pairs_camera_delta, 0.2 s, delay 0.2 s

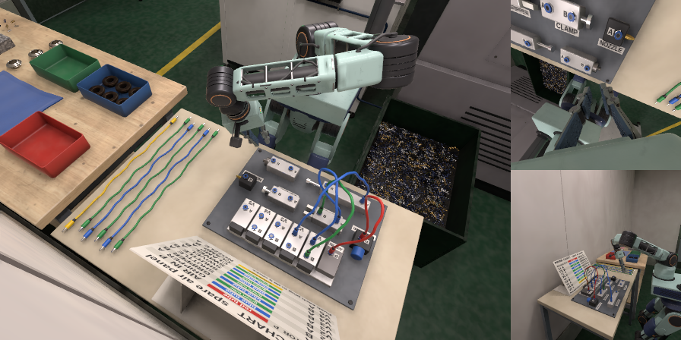R 15 -94 877, 31 31 90, -94 22 25, 22. Base. Camera 1651, 4 -57 -82

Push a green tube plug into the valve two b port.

position x=-60 y=-22 z=+28 rotation rx=+12.6 ry=+2.5 rz=+11.7 | base forward=+0 left=+0 turn_left=+0.0
